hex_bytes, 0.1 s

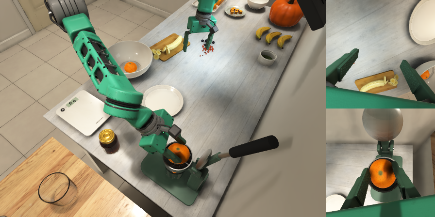R 63 558 237, 62 77 -18, -28 0 -96, 51. L 167 591 772, -5 100 -8, -97 -7 -25, 104. Base. Camera 1564, 2 82 58, 100 -2 0

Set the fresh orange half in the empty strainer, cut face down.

7C67FB84E8077FB801662800800800800800800000800800800
